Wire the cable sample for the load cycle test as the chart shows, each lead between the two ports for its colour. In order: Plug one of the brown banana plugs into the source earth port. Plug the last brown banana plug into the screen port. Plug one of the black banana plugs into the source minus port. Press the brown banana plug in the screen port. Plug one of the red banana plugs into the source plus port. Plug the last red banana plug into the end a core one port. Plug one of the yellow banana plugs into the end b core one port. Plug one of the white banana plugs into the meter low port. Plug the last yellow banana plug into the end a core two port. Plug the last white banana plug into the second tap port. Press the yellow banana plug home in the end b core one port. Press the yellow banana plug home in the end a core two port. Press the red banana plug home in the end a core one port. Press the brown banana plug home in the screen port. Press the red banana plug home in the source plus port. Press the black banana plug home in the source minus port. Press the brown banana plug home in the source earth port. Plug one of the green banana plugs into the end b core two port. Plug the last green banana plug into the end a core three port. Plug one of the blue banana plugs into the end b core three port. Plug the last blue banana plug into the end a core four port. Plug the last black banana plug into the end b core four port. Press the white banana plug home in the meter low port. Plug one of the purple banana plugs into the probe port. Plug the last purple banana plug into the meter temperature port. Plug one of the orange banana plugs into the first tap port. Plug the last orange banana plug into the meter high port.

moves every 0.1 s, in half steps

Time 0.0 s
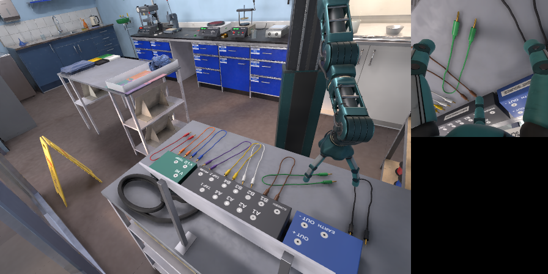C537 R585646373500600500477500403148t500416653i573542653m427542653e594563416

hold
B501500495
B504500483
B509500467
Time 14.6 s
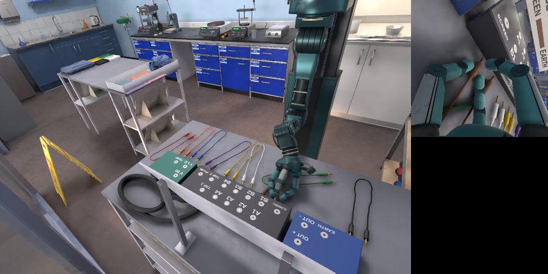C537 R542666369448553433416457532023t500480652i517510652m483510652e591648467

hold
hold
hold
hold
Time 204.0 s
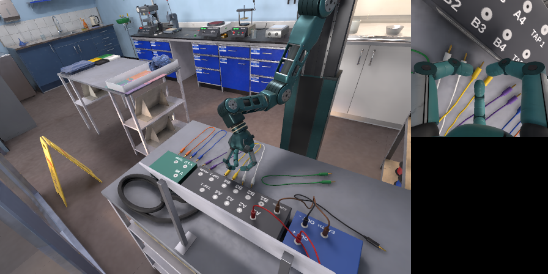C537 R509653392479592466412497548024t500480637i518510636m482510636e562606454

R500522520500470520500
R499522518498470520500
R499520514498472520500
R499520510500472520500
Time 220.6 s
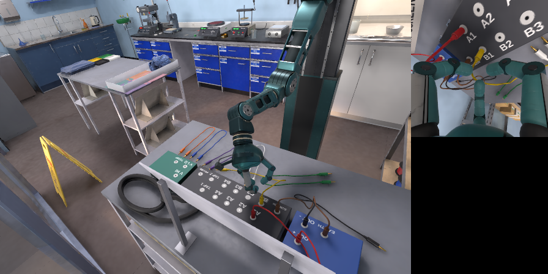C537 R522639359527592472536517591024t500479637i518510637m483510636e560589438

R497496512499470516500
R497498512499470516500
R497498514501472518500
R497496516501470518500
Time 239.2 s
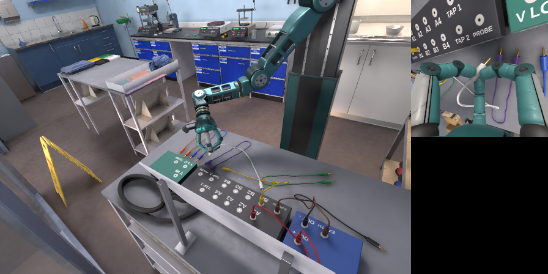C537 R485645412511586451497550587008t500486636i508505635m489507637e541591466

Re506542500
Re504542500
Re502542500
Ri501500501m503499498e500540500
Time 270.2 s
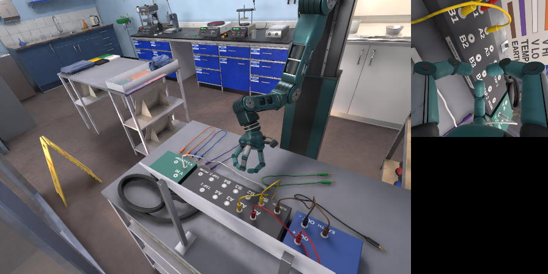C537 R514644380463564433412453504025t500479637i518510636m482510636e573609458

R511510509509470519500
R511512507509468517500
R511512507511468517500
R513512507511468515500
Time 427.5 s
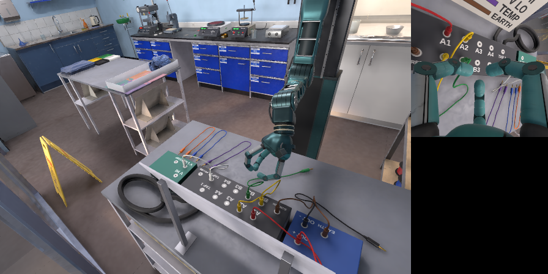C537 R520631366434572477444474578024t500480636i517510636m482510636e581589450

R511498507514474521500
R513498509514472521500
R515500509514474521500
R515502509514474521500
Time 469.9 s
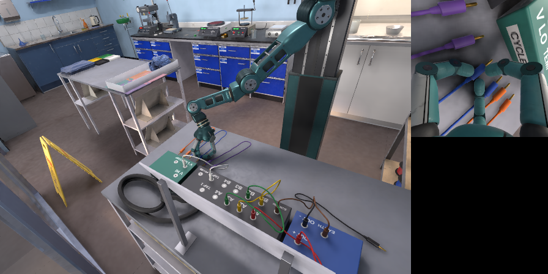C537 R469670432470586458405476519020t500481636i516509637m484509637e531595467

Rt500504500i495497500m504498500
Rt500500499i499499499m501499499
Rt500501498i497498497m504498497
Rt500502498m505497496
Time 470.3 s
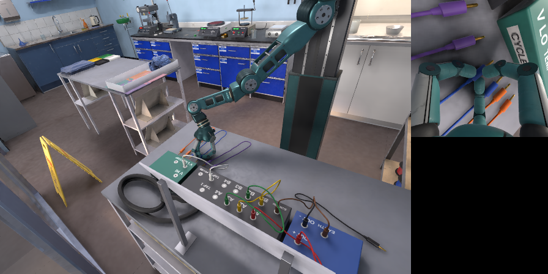C537 R469670431470586458405476519012t500485636i512507636m487507636e531595467

hold
Ri499499500
Rt500503498i500500501
hold
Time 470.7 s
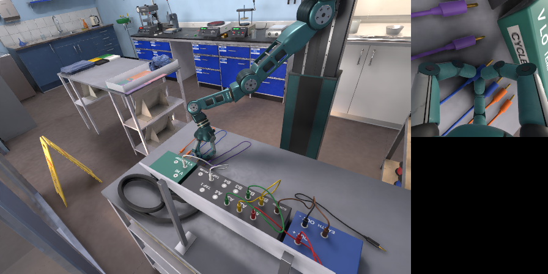C537 R469670431470586458405476519011t500485636i510506634m488507636e531595467

R500494500m504497497
R500486500
R500482500t500502499i502501502m502497498
R500480500m502497498
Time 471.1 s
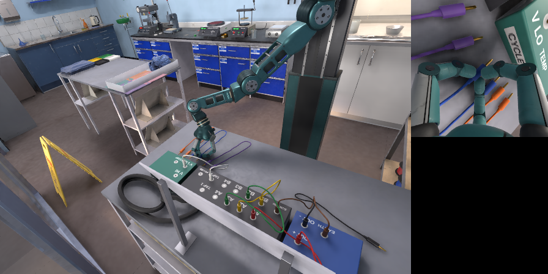C537 R469668431471586458405477519011t500485636i510506635m488507636e533597467

R500474500m502497498
R500472500m502497498
R500482500i500499500m502497498
Rm502497498
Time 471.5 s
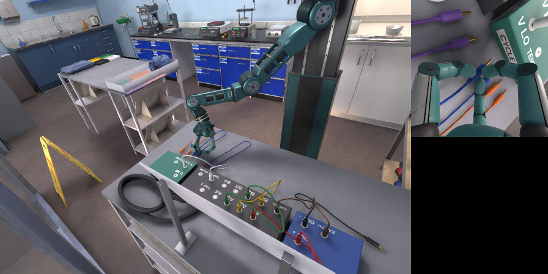C537 R469663431470586458405477519012t500485636i512507636m488507636e534598467

Rm502497498
Rm502497498
R500498500500502500500m502497498
R506490498500508504500m502497498
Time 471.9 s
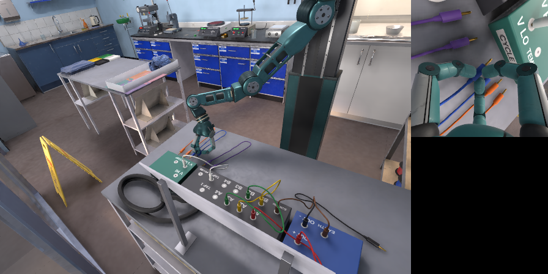C537 R469663431470586458405477520012t500485636i512507636m488507636e534598467

R516482499499514508500t500502499i500499500m502497498
R528470498497522512500i500499500m502497498
R539462495495528514500i500499500m503497498
R547458492491532511500t500503498i500499499m503496497
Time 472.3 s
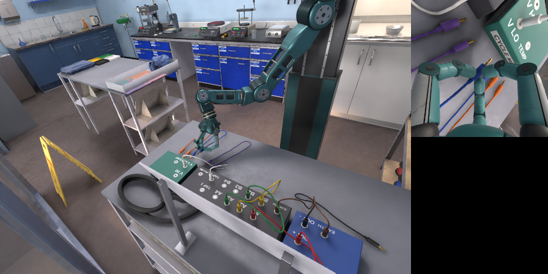C537 R473658431460583461410471532012t500485636i512507636m488507636e548610468

R549456490489532507500i499499499m503496497
R551454486488532501500i499499499m503496497
R556452480486530495500i500499500m503496497
R558450474485528489500i500499500m503496497
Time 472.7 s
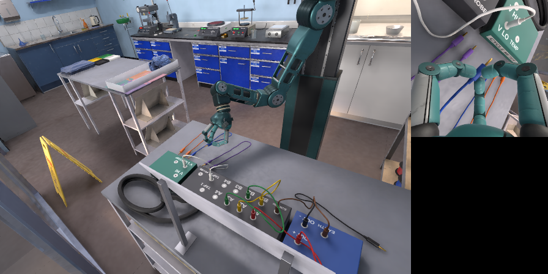C537 R485646428448579467422472557011t500485636i511506635m488507636e563618468

R558450470485528483500i500499500m503496497
R557454466488526479500i500499501m503495497
R555458460490524477500t500504498i501499501m503495497
R554462454492522475500i501499500m503495497
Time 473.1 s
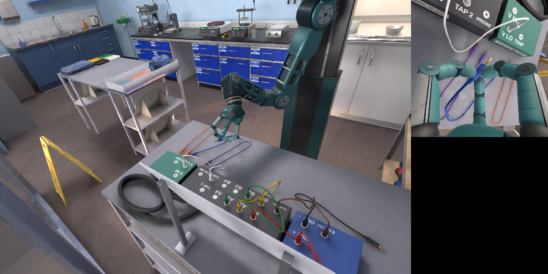C537 R497636421453583469433488573011t500485636i511506636m488507636e568620467

R550464450496522474500t500503498i501499500m504495497
R544468447500520470500i501499500m504495497
R539476443504520470500i501499500m504495496
R533484440506520470500i501499500m504495496
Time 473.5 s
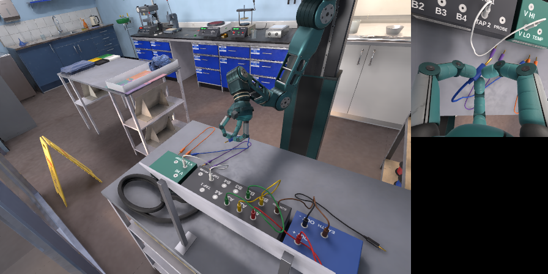C537 R507630411465590475442500582011t500485636i511506636m488507636e565618460

R527490438506520472500i501499500m503496497
R521496437504522474500i501499501m503496497
R517500437502526476500i501499501m503496497
R513506441496526478500i501499500m504496496
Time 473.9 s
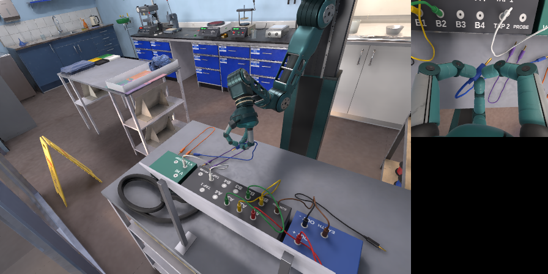C537 R513629396482597484460508591011t500485636i511507636m488507636e560614451

R508510444494526479500i500499500m504496497
R504512448492528479500i500499500m504496497
R500514450490528479500i500499500m504496496
R498516454490526479500i500499500m504496496
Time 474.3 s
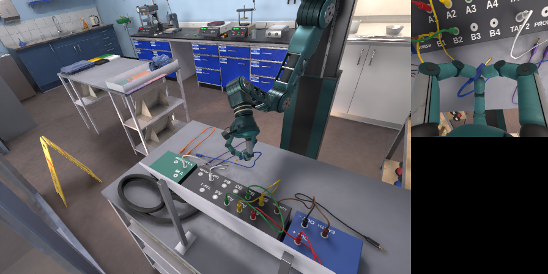C537 R514632385494598481482518597011t500485636i511507636m488507636e560612447

R493518457490524477500i500499500m504496496
R491518463490524477500i500499500m503496497
R491518467490524477500i500499500m503496497
R488518473490524477500i500499500m503496497
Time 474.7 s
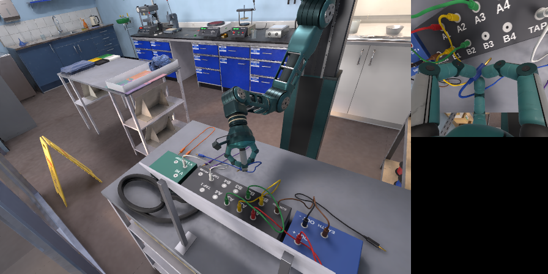C537 R513635377506597475500525597011t500485636i511507636m488507636e557610445

R488518479490524475500i501499500m504496497
R487518481490522475500i501499500m503496497
R485518483488522475500t500502499i501499500m502497498
R485516485488522475500i501499500m502497498
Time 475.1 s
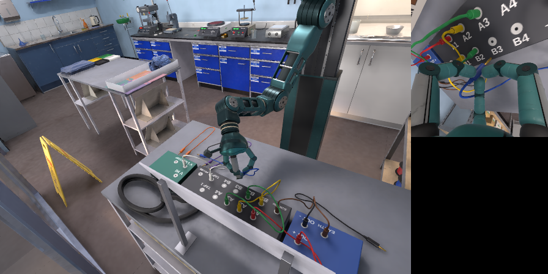C537 R510639371520591464525530592011t500485636i511507636m488507636e555609445

R485516489488520475500i501499500m502497497
R485518493488520473500i499499499m502498498
R486520495488518473500m502498498
R486520495488518473500m502498499
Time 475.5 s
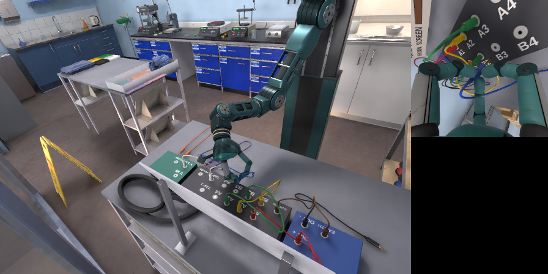C537 R507643369532582453544531584011t500485636i511506635m488507636e552607446

R488520497490516475500m502498499
R492524499493512481500
R496528498497506490500
R498518498498502498500
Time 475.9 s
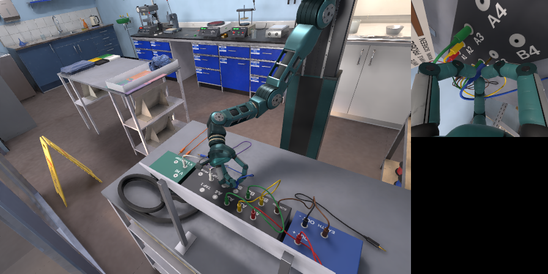C537 R506648368539574446555528578011t500485636i511506635m488507636e550606447

R500506500
hold
hold
R502500500
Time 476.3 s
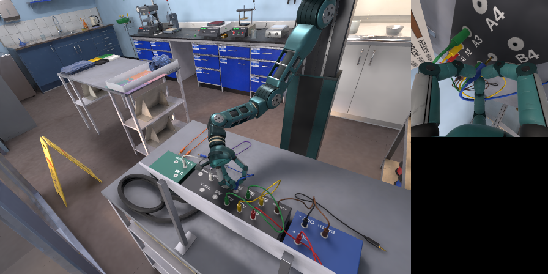C537 R506649368538574445555529578011t500485636i511506635m488507636e550606447

R504502500
R502504500
R500506502
R500506502
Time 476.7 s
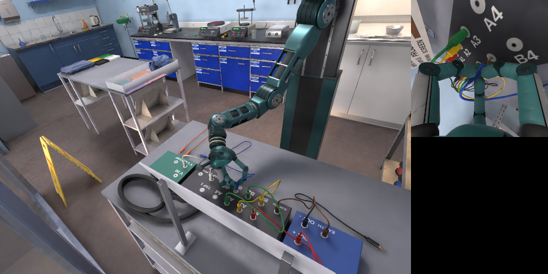C537 R506650368538574445555529578011t500485636i511506635m488507636e550606447

R500506502
R500504500
hold
hold
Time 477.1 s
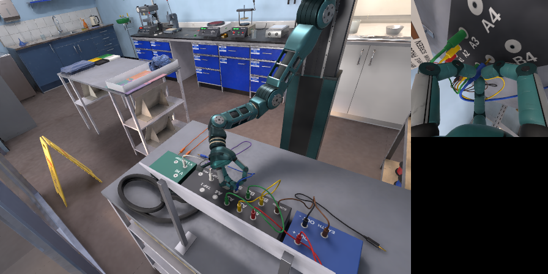C537 R506651368538574445555529578010t500485636i511506635m488507636e550606447

R498500500504506494500
R496500500507510490500
R496500502508504495500
R496502504510498501500
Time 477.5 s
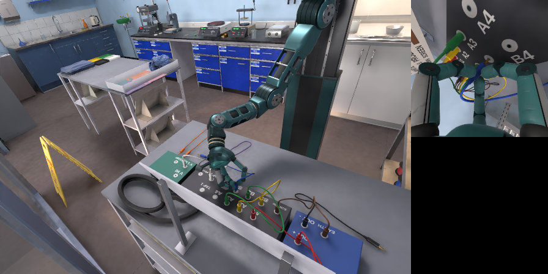C537 R505650369539576448559523577011t500485636i511506635m488507636e550606447

R496502506512496505500
R498502506513498507500
R498502506515498509500
R498502504517498509500
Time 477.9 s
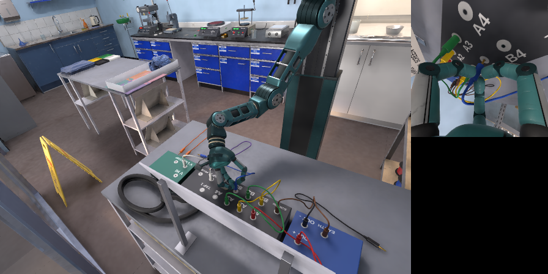C537 R505651370537582455557519580011t500485636i511506635m488507636e549605445

R498500502517500509500
R500500500517502509500
R500500500517502509500
R500500500515504507500
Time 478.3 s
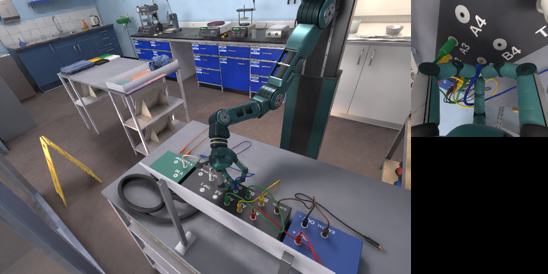C537 R504651371530590467557511582011t500485636i511506635m488507637e550605443

R500500500510502505500
hold
hold
hold
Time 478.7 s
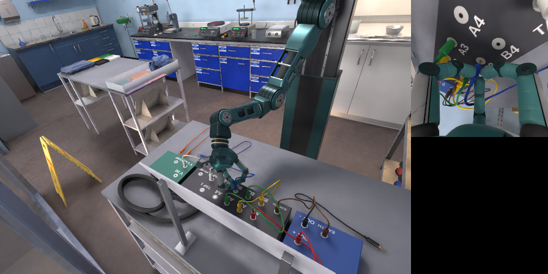C537 R504651371528591469557510582011t500485636i511506635m488507637e551604442

R500502500i499499500
Rt500501499i501500500m501499498
Rt500498500i504502501m498501500
Rt500496500i507504501m495503500
Rt500496500
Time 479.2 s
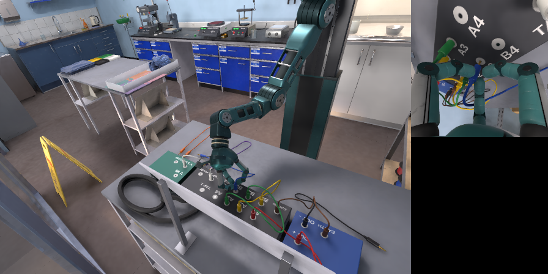C537 R504651371528591469557510582016t500483636i513508636m486508636e551605442

hold
hold
hold
hold
R500498498504496504500
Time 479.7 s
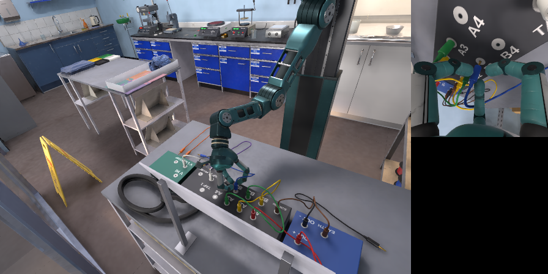C537 R504651371528591469557510582023t500480636i517510636m483510637e551604442

R500498498507490509500
R502498496511484515500
R502498494513482519500
R503498492514480521500
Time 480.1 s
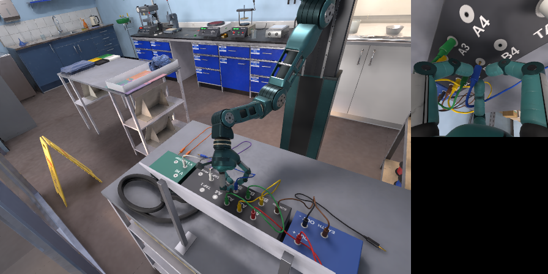C537 R504651370522595479547509588023t500480636i517510636m483510637e551603439

R503498492514478521500
R502498494514478521500
R504498494515480519500
R502498496511484517500
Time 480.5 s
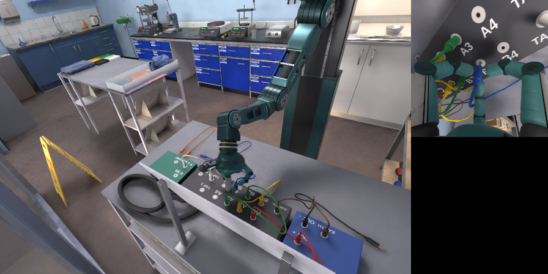C537 R504651370510599491534505594023t500480636i517510636m483510637e553602435

R502498496509488513500
hold
hold
hold
hold
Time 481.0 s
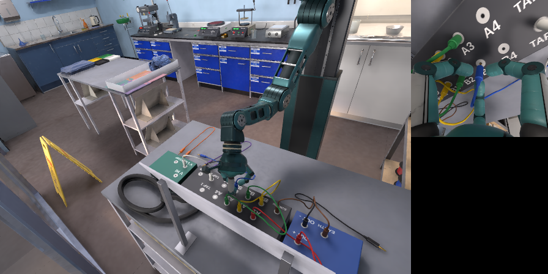C537 R504650369504600496527503596023t500480636i517510636m483510637e554602434

hold
Rt500505500i496498500m504497500
R502500502
R502500502500498500500t500505500i496498500m504497500
Rt500504500i496498500m505497500
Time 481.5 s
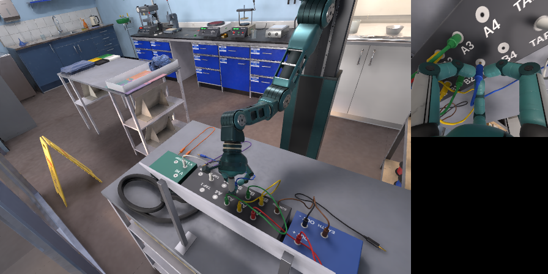C537 R505650369504600496526503597014t500485636i514508636m487508637e554602434

R500500500500500500500t500504500i496498500
Rt500499500i496498500m500500499
Ri496498500
Rt500503498i496498497m506497496
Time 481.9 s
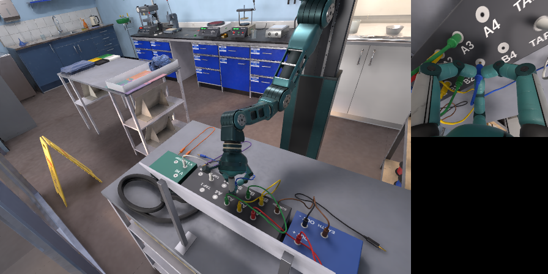C537 R505650369504600496526503597010t500486637i510506637m488507637e554602434

Rt500510494i490494491m513492491
Rt500512492i488493488m516491488
R500502500
R500506498
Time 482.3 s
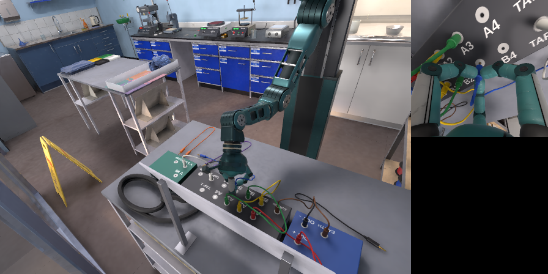C537 R504651369504600496526503596007t500487636i509505636m489506636e554602434

R500508498t500510493
R500512500t500512492i486492488m517490487
R502514500t500513491i484491486m518489485
R502514500t500514490i482490484m520488483
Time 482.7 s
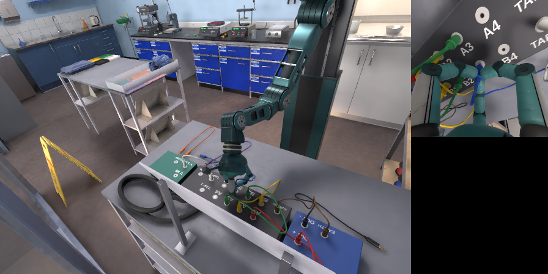C537 R504652369503600496526503596007t500487636i509505636m489506636e554602434

R502512500
R502512500
R502514502
R502516500
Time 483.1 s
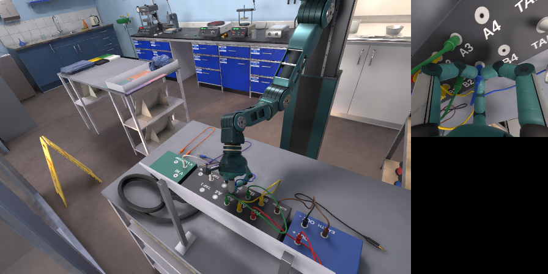C537 R504653369503600496526503596007t500488636i510505636m489506636e554602434

R502518500
R504520500
R504522500
R504524500
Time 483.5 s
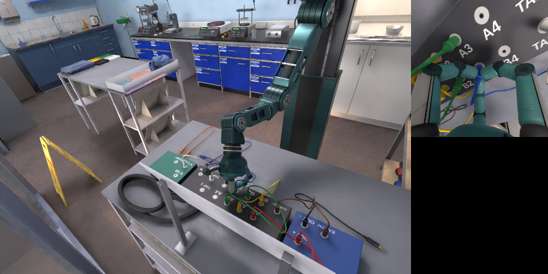C537 R504654369503600496526503596007t500488635i510506635m489506636e554602434

R504522500
R504522500
hold
hold
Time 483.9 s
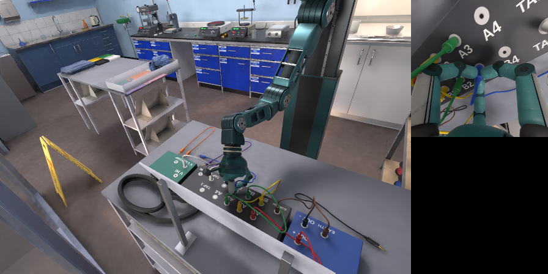C537 R504654369503600495526504596007t500488635i510506635m489506636e554602434

R502518500
R502512500
R502504500
R502496500
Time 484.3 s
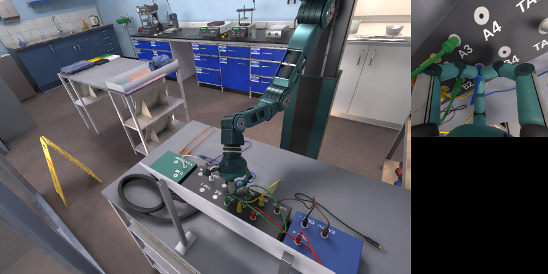C537 R504654369504600496526503596007t500488636i509505636m489506636e554602434

R502496500
R502496500i484490485m519489484
Rt500511493i487492489m515491488
Rt500511492i486492488m516491487
Rt500512491i485492487m517490486
R500498500t500507494i490494491m512493490
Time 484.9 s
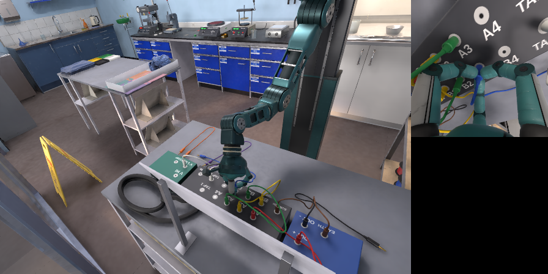C537 R504654370504600497526502596007t500488636i509505636m489506636e554602434

R500500500t500499498i500500497m502499497
Rt500493501i507504500m494503500
Rt500492501i509505501m493504500
R500500500t500493501i508505502m493504501
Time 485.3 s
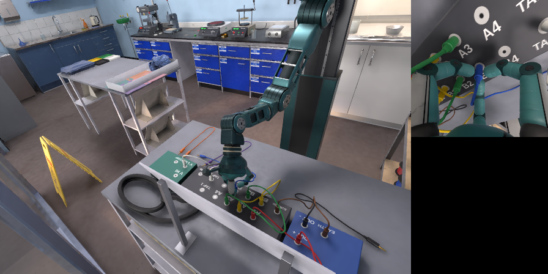C537 R504654369504600496526503596020t500481636i516509636m484509636e554602434

Ri504502501m496502501
Ri501500500
hold
hold
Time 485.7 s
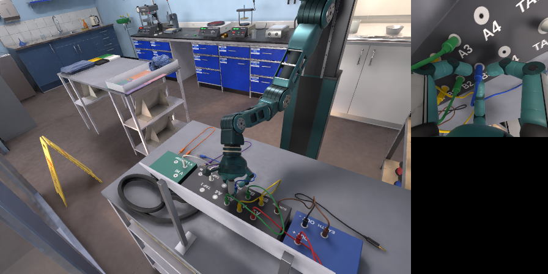C537 R504654370504600496526503597026t500478636i518510636m482510636e554602434

R502486500
R502466502t500501500
R502446504
R501434510t500501500m501500500
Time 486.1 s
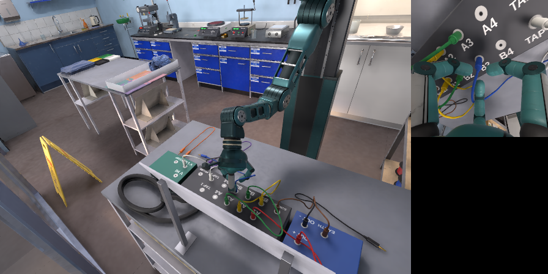C537 R505647370504600496526503597025t500479636i518510636m482510637e554602434

R502434524502498504500t500501500
R501440540505498510500
R498456554509498515500
R493470564513498517500
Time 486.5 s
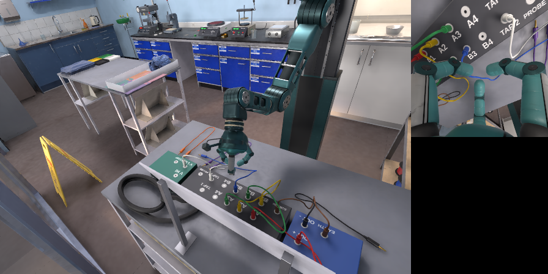C537 R504634380495600500524501597024t500480636i518510636m483510636e555604437

R489482569513498517500
R484492571513498515500
R482500571511496513500
R480504571511496513500
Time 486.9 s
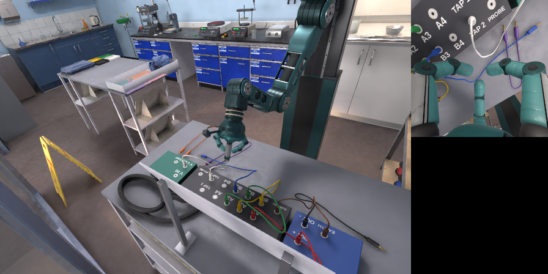C537 R501632395484598508522496597024t500480636i518510636m483510636e558609442

R478508571511498511500
R476512570509498511500
R473516566509498509500
R473522564509498509500
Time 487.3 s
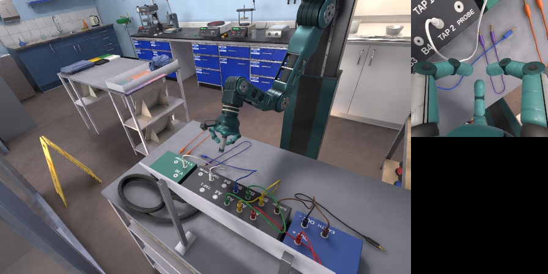C537 R495635410476596514521491597024t500480636i518510636m483510636e559613449

R471524562509498509500
R469526562509498509500
R467530558511498509500
R466536553511496511500
